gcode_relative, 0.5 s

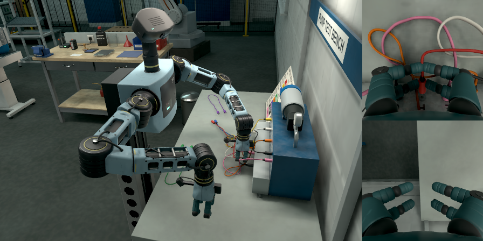R 345 -401 184, 0 0 -100, 1 100 0, 29, tips 19 -22 109, 19 23 109, -19 23 109, -19 -23 109. L 433 91 26, -1 0 -100, 0 100 0, 0, tips 19 5 107, 19 -5 107, -19 -12 108, -19 11 107. Base. Camera 483 -1048 917, -25 83 -50, 96 26 -6

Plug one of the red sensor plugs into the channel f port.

T1 G91 G1 X-0.3 Y0.0 Z0.1 A0.0 B0.0 C0.0 S29.3
T2 G91 G1 X17.5 Y0.4 Z1.1
